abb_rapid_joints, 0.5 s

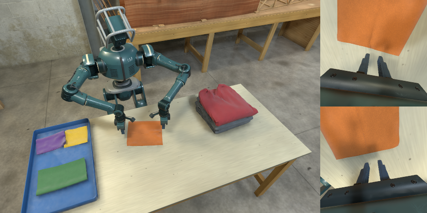R joints 97 26 -119 101 -87 63 -3, 435 -99 862, -1 0 -100, 96 -26 -1, 25. L joints 89 38 -109 92 -91 71 -51, 485 184 861, -1 -1 -100, -96 27 1, 24. Torso joints 402. Base. Camera 1325 -137 1938, -67 24 -70, 33 94 0
T_ROB_R: MoveAbsJ [97.2,26.0,-119.1,100.5,-87.5,63.5,-2.6], vmax, fine, tool0;
T_ROB_R: g_MoveTo 25.0;
T_ROB_L: MoveAbsJ [89.3,38.0,-108.6,92.4,-90.8,71.0,-51.0], vmax, fine, tool0;
T_ROB_L: g_MoveTo 24.5;
Set_torso [401.8];
Set_base [0.0,0.0,0.0];

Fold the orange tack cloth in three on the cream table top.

T_ROB_R: MoveAbsJ [93.5,21.2,-116.8,85.4,-83.7,65.0,-12.1], vmax, fine, tool0;
T_ROB_L: MoveAbsJ [86.0,25.0,-105.8,70.5,-86.9,72.6,-60.9], vmax, fine, tool0;
